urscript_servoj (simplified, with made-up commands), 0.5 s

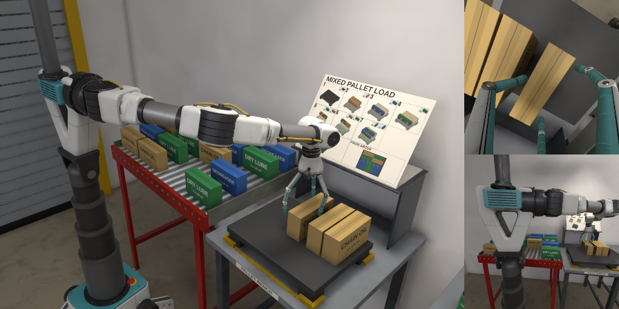R joints 90 79 -107 59 -86 74 78, 459 -700 917, 0 -8 -100, 15 99 -8, 132, tips 0 -42 203, 76 44 200, -76 43 200. Torso joints 423. Base. Camera -515 -1198 1674, 67 59 -46, 66 -75 0
servoj([1.5753, 1.3816, -1.8655, 1.0213, -1.4924, 1.2872, 1.3587])
rq_move(63)
set_thumb([0.000, -0.042, 0.203])
set_index([0.076, 0.044, 0.200])
set_middle([-0.076, 0.043, 0.200])
set_torso([0.423])
set_base([0.000, 0.000, 0.0000])

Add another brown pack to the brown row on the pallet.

servoj([1.6427, 1.3475, -1.9090, 1.2901, -1.9544, 1.3688, 1.7556])
set_thumb([0.000, -0.043, 0.203])
set_base([0.000, 0.000, -0.0001])
